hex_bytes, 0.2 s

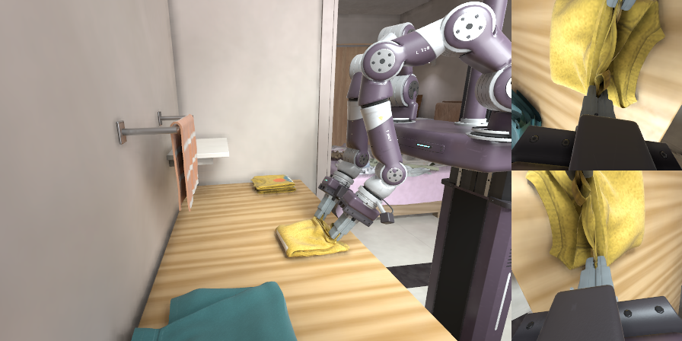R 200 381 821, -54 81 -22, -81 -58 -12, 5. L 215 381 696, -59 81 5, 81 58 12, 5. Base. Camera 1212, -1 26 96, 100 3 0

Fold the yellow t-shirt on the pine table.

8057FD7FC800800800FE9800800800800800800FFF800800800
